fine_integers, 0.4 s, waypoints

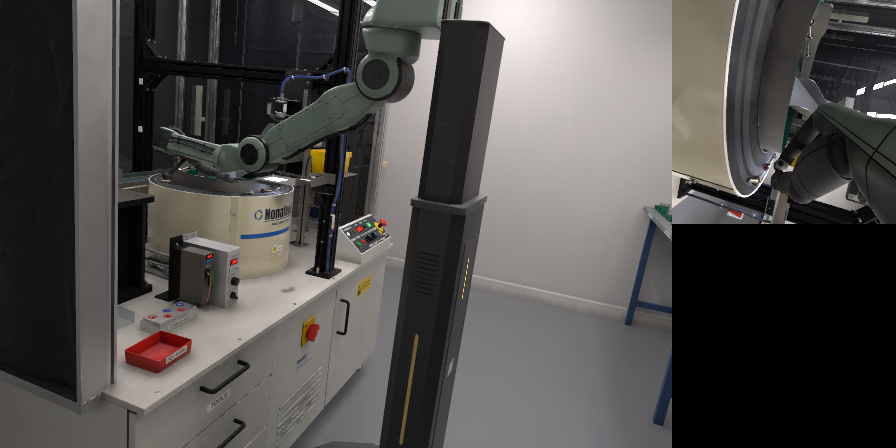R 687 -225 355, -68 -55 -48, 60 -80 6, 0, tips 19 44 149, 22 67 151, 8 53 81, -13 50 72. Base. Camera -388 1190 638, 41 -88 -23, -89 -44 10
68708,-22496,35475,23136,7268,-13356,0,1941,4430,14855,2199,6651,15072,811,5256,8084,-1333,5007,7174,0,0,0

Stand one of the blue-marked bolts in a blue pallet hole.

68480,-19887,37186,24418,6646,-11017,0,2033,4990,14760,2278,6145,14950,808,5255,8069,-1328,4930,7233,-1,0,3
